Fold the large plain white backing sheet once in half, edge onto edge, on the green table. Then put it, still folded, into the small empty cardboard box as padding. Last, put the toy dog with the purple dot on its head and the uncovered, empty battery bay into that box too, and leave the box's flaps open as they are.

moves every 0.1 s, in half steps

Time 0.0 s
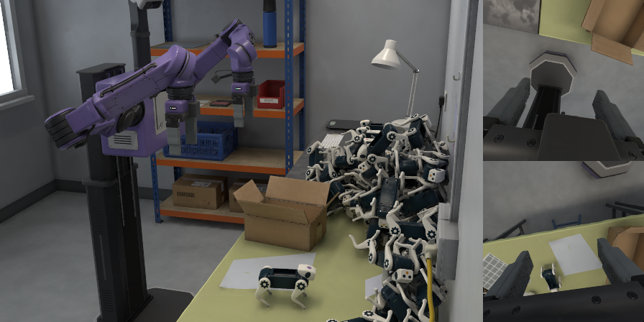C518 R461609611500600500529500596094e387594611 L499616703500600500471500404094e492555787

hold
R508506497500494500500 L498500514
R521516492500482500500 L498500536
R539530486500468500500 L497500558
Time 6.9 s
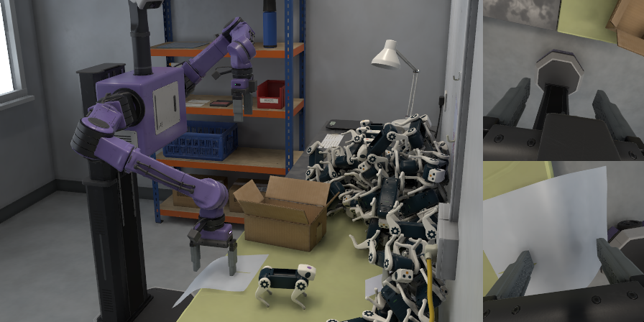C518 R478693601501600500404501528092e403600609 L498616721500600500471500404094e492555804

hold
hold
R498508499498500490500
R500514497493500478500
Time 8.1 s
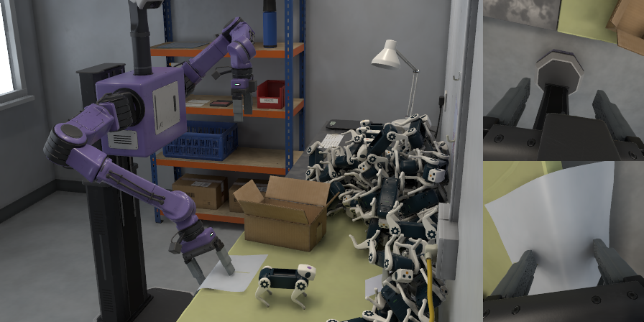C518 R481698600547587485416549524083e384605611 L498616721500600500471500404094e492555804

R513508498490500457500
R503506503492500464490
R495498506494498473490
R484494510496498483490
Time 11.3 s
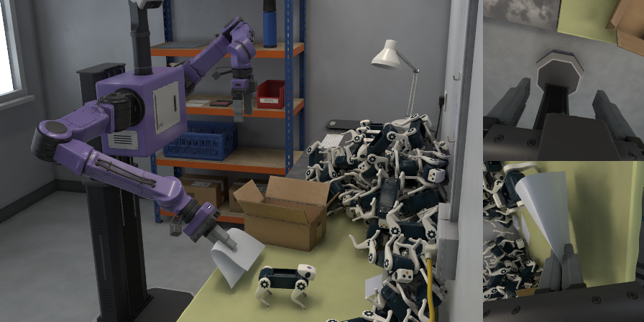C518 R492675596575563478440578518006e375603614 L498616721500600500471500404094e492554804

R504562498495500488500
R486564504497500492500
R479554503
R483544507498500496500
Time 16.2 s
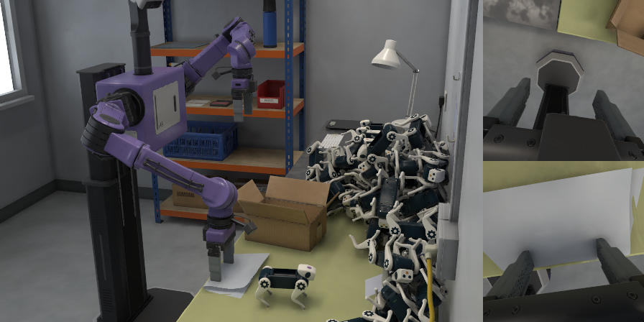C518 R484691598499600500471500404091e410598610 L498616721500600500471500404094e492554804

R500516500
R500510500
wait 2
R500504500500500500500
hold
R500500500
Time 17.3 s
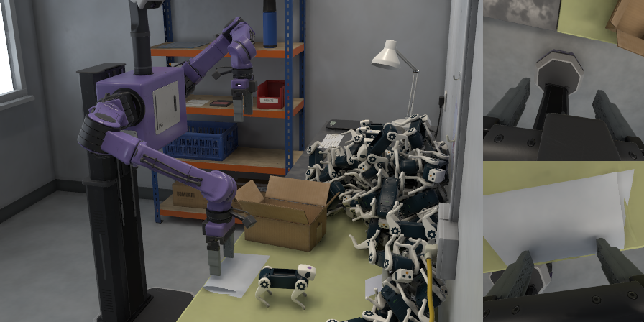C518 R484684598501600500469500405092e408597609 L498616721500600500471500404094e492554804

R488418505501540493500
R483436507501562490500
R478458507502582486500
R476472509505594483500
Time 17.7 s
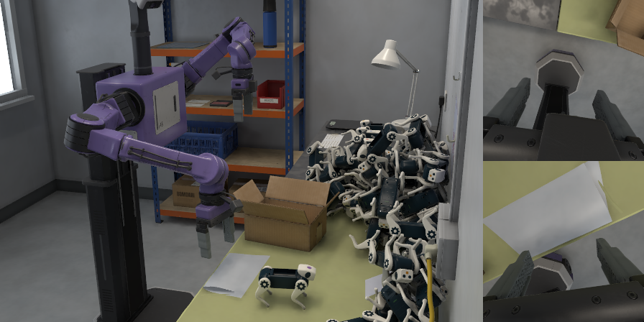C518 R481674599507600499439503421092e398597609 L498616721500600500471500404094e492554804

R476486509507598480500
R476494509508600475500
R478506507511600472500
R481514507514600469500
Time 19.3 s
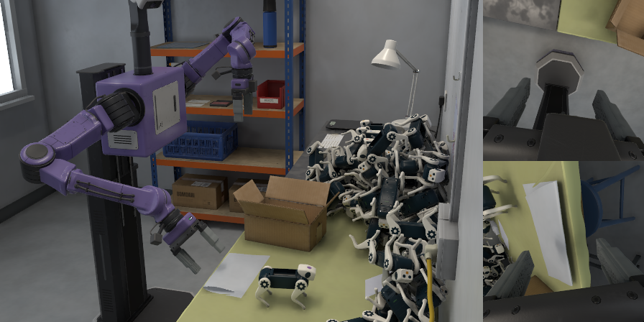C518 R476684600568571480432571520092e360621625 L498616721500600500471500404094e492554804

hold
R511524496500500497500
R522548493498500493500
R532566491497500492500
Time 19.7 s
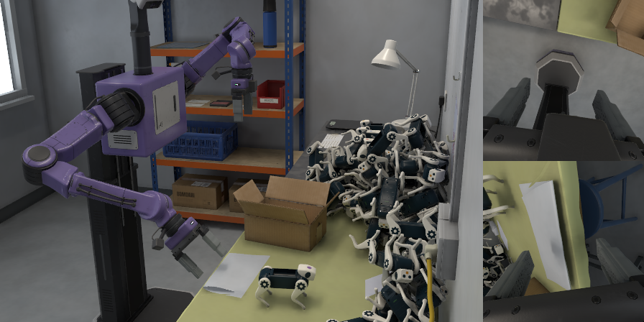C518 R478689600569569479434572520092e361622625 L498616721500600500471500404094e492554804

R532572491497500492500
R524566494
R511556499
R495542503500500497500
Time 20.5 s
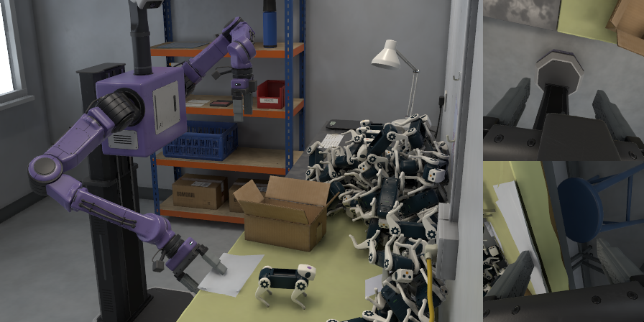C518 R477701600574564478438577518092e363631628 L498616721500600500471500404094e492554804

R471494506497500492486
R489484501498500490500
R500480497498500490468
R512472495496500489500
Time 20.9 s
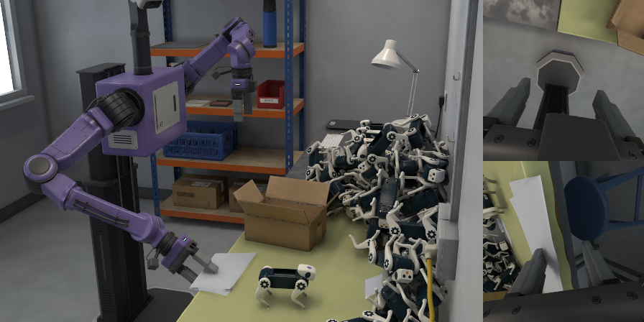C518 R475698600578558477444581516052e358632631 L498616721500600500471500404094e492554804

R508482497498502493472
R512474495
R501482498500500500486
R504474498500500500500
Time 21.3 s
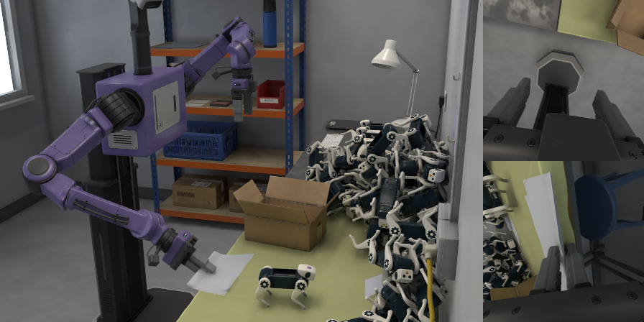C518 R477694600580556476447583516013e357632633 L498616721500600500471500404094e492554804

R501476498502500501493
R503478500500500500494
hold
R500492500
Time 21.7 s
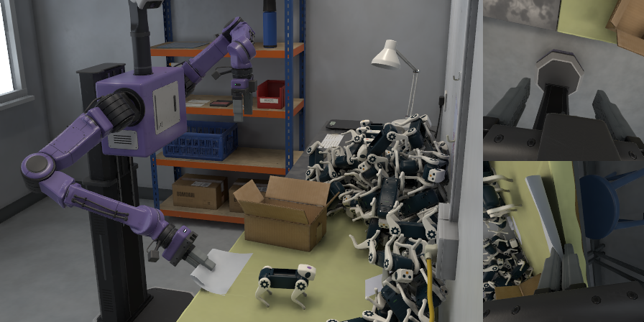C518 R477691600580556476447583516006e357631632 L498616721500600500471500404094e492554804

hold
hold
R500500500
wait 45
R508476491504500511500
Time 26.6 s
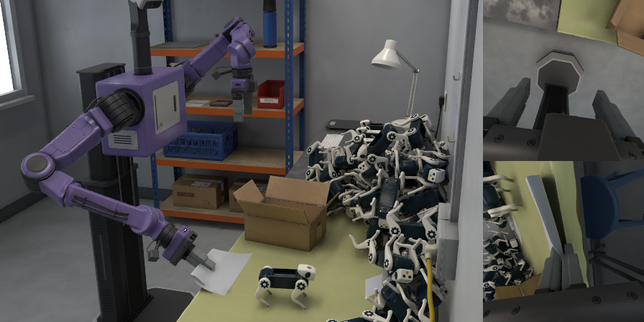C518 R477691600580556476447583516006e357630632 L498616721500600500471500404094e492554804

R519450482507500522500
R531422474509500535500
R536408473513500543500
R541398477512496547500
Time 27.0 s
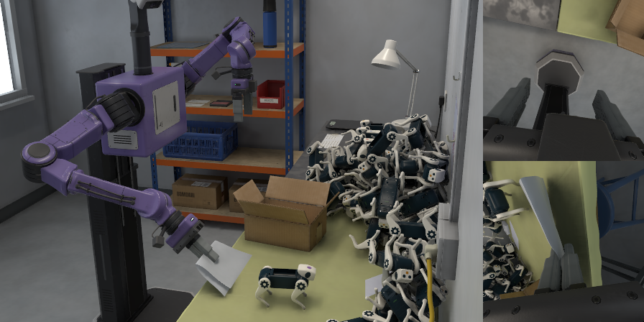C518 R480681596570568478435573519006e363618622 L498616721500600500471500404094e492554804

R540396482509490548500
R537396488505484546500
R533398492502478547500
R532398494499474544500
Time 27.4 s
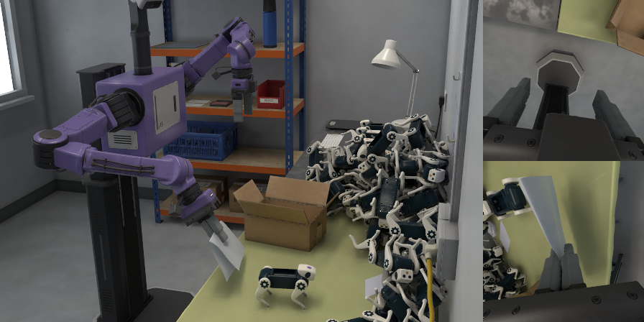C518 R486665593551584485417553516006e375608614 L498616721500600500471500404094e492554804

R529396494497472543500
R528386495498470538500
R528376495500468537500
R527368497499466534500
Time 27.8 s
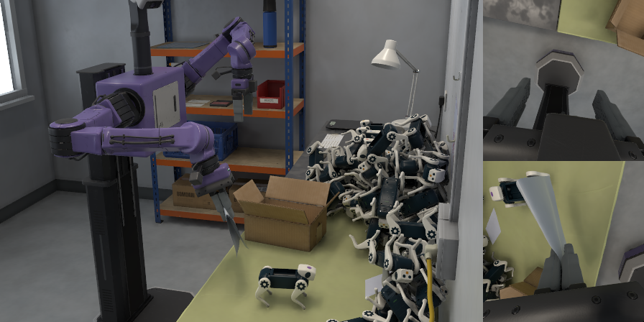C518 R491648591534594491406534501006e389599610 L498616721500600500471500404094e492554804

R528364498498464533500
R533370511498462530500
R542382528495460524500
R554412560493458517500
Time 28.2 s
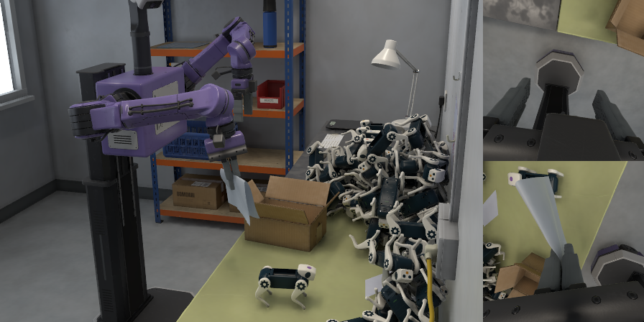C518 R496627592519598495403518481006e404587610 L498616721500600500471500404094e492554804

R564444588489456509500
R570474609489456504500
R572492619489456498500
R573500623490458496500
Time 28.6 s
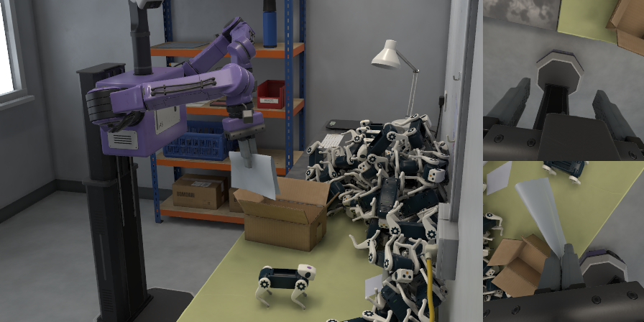C518 R506620607517598493410512458006e414580614 L498616721500600500471500404094e492554804

R574504625490458494500
R575504627490458494500
R575506627490458494500e570490529
R575506627490460494500
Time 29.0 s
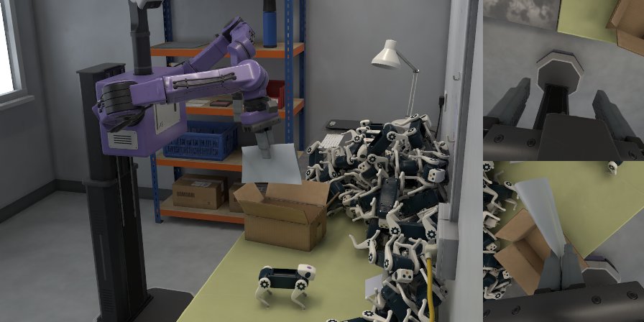C518 R517621625520598492421511440006e424576618 L498616721500600500471500404094e492554804

R574506625490460494500
R566506613491464495500
R555504596493470496500
R535502563494480498500
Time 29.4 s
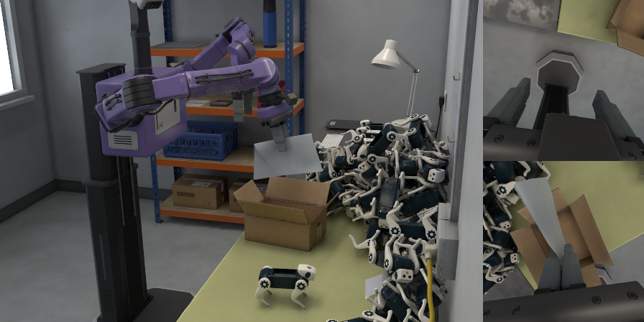C518 R529622645525596491437509423006e436575624 L498616721500600500471500404094e492555804

R519500533
R507500514
R502500504501498498500
hold
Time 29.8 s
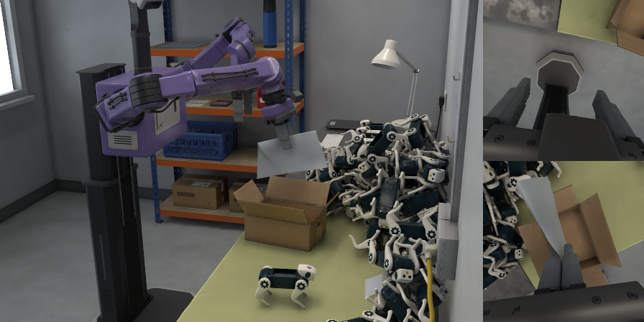C518 R531622650526596490441508420006e438574626 L498616721500600500471500404094e492555804

hold
hold
R500528500503508500500
R500558500504518498500
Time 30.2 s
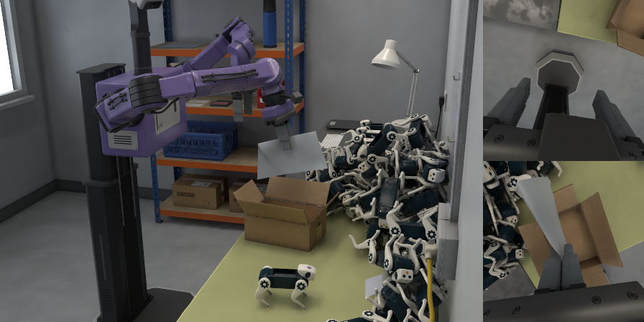C518 R531624650526596491440509421006e438575625 L498616721500600500471500404094e492555804

R500586500507526498500
R500598500508532497500
R499602502508532497500
R496602502508532497500
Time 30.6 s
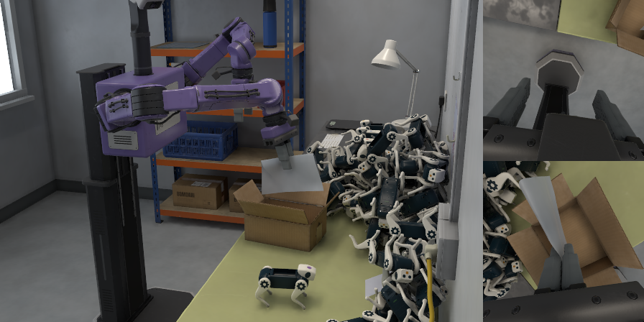C518 R532639650526596491427513432006e439581624 L498616721500600500471500404094e492555804

R488590505511522496500
R479578508513510498500
R471562512515500498500
R467554514515492498500
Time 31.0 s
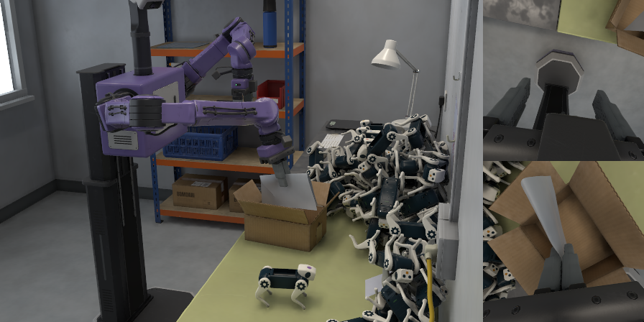C518 R528651651527596496424519438006e438587621 L498616721500600500471500404094e492555804

R467548516517488496500
R471548517518486497500
R486548517522480496500
R500550516528474495500
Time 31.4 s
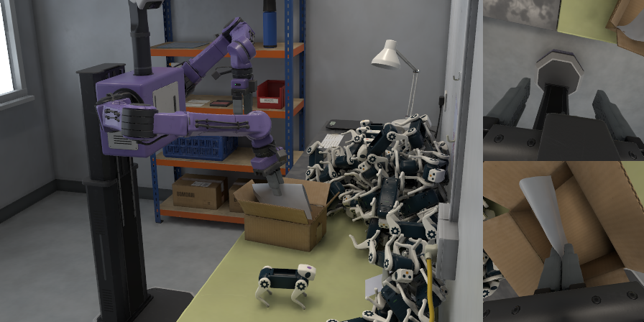C518 R525659654528596508430527434006e433592617 L498616721500600500471500404094e492555804

R511552515531468495500
R517552514534466495500
R518550513530470497500
R516548512524472497500
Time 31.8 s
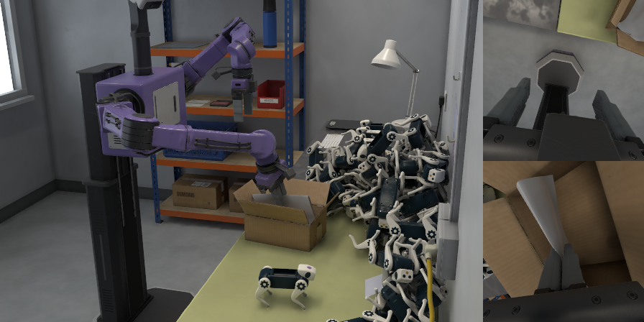C518 R527667656527592529442540428006e433599617 L498616721500600500471500404094e492555804

R515546510517476499500
R513544506511480502500
R507542495500486506500
R498540485488492514500
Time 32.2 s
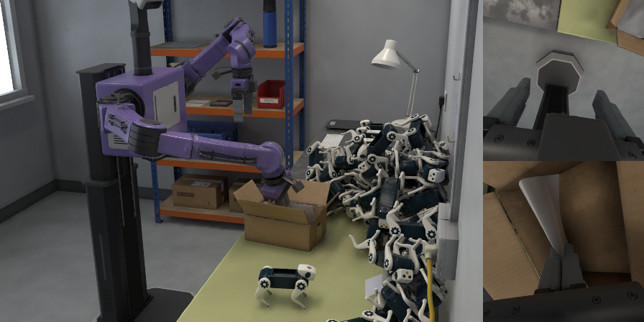C518 R529674656522591536450542425006e437604619 L498616721500600500471500404094e492555804

R490538472476496519500
R486534467467498522500
R490534475469500521500
R498536487473502516500
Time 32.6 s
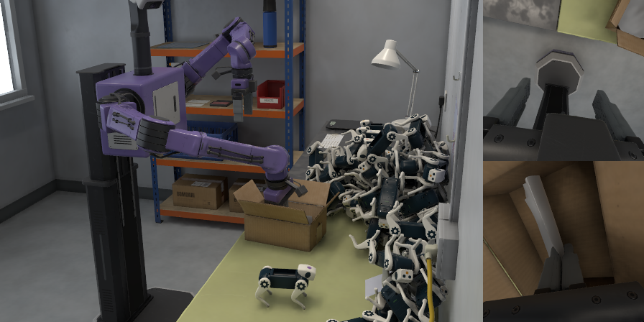C518 R527680652511597522447525419006e442602622 L498616721500600500471500404094e492555804

R503540503478504513500
R506538508482504508500
R503528508488502505500
R503514505
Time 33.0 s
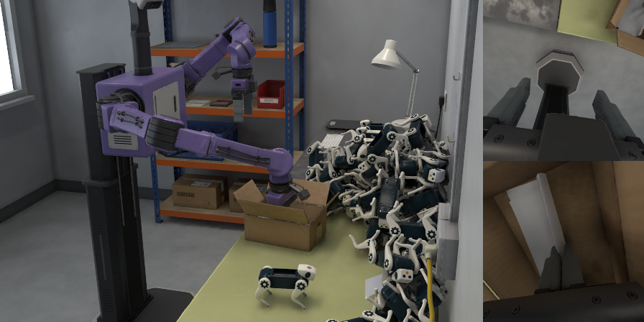C518 R528686653506599513444515418006e447603626 L498616721500600500471500404094e492555804

R502506501
hold
hold
hold
R500500503495500503500
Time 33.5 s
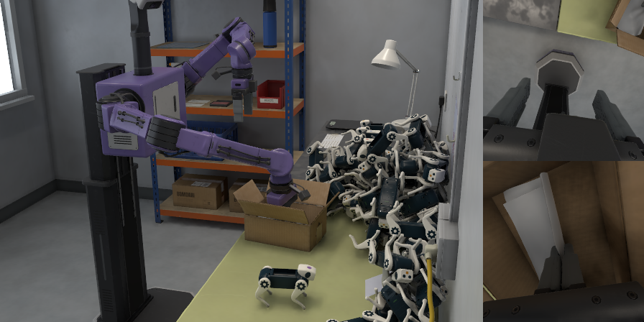C518 R528686653506599512444514418006e448603627 L498616721500600500471500404094e492555804

R502498504490498505520
R502498504486496507500
R505496504486496507536
R505496504483496507500
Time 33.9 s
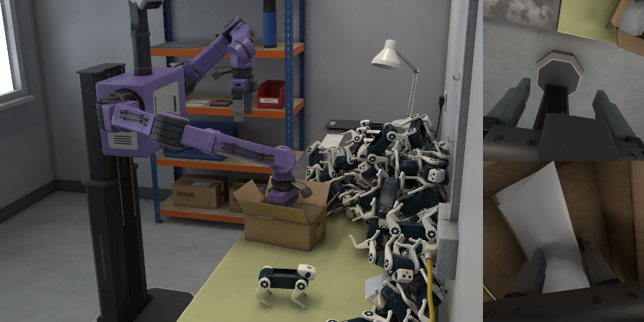C518 R528686654503600506446506416053e451602629 L498616721500600500471500404094e492555804

R503490503486496507527
R502454504490492505500
R502412501495490503500
R500378503497488500500
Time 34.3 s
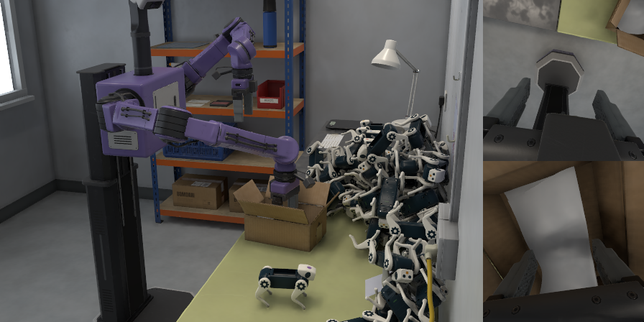C518 R529680654500600501448501414080e452598631 L498616721500600500471500404094e492555804

R500364503497486500500
R503360505499488502500
R509362508499488502508
R514376512502490501500
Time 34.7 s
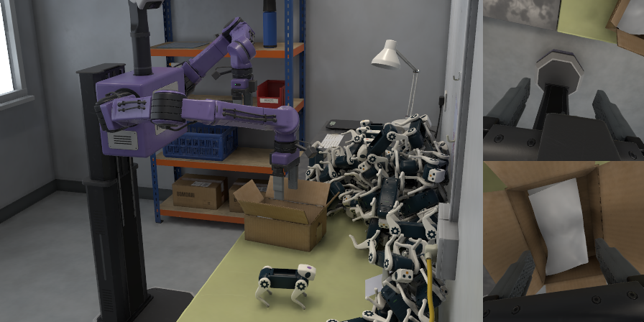C518 R530656655500600499455500411088e450587631 L498616721500600500471500404094e492555804

R512398513502492501506
R509434511
R505464507
hold
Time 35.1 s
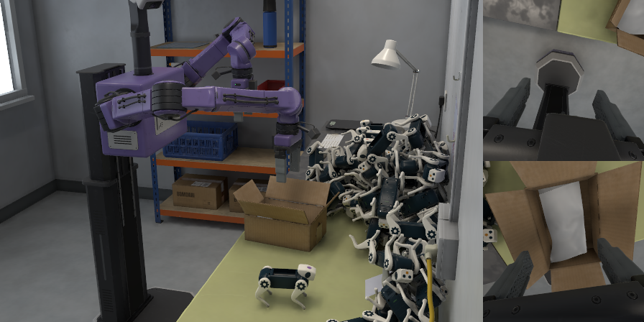C518 R531645656500600500457500410094e451581633 L498616721500600500471500404094e492555804

hold
hold
R500500500
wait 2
R497500473496496489500
R492498445493492478500
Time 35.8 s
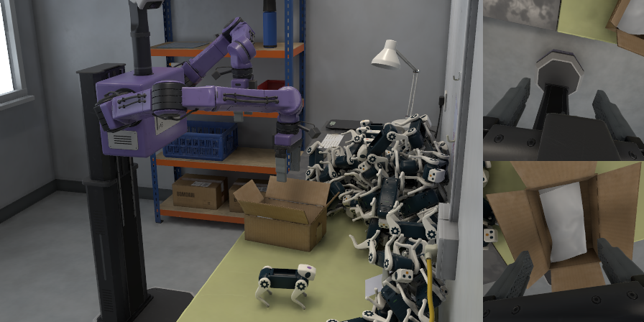C518 R531645656501600500458500409094e450581633 L498616721500600500471500404094e492555804

R489496416489488467500
R485494399488484463500
R484494393486482458500e402524427
R484494391487482457500
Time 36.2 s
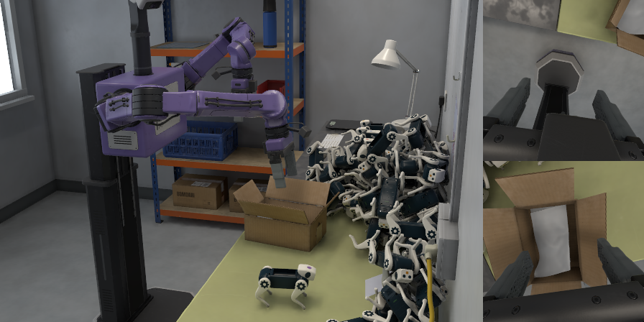C518 R529644641520598494465502406094e438582622 L498616721500600500471500404094e492555804

R486492392486482456500
R483492389486482456500
R482496384486482456500
R479500375487484460500
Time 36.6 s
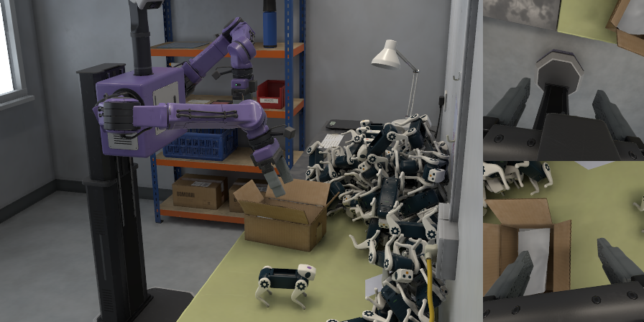C518 R527643624544589491475502403094e420588613 L498616721500600500471500404094e492555804

R476510370488486465500
R474520366490490472500
R470534367493494481500
R470544367
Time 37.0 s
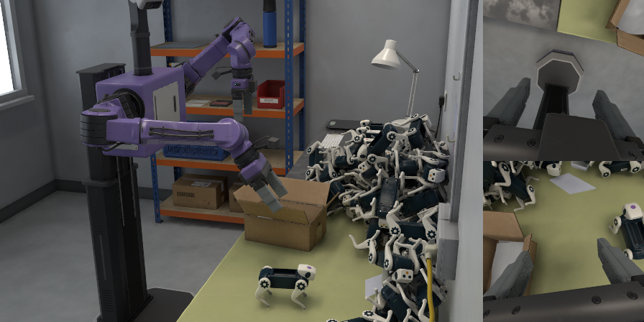C518 R523646603559580489482500402094e407594610 L498616721500600500471500404094e492555804

R469550369
R469552369
R467554370
R467552373
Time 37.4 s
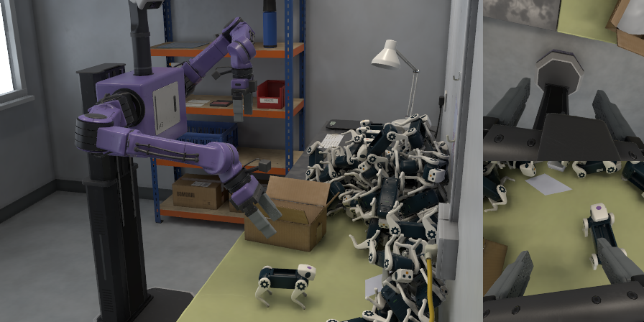C518 R518654582560579490483500402094e405597609 L498616721500600500471500404094e492555804

R471548387
R477540405
R485526439
R492512467
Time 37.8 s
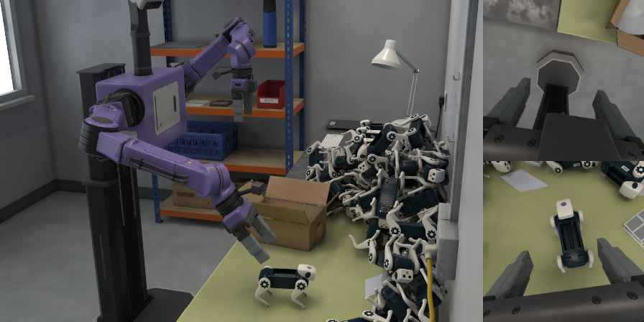C518 R514661566561579490483500402094e408599609 L498616721500600500471500404094e492555804

hold
hold
hold
hold
R513518498500498500494
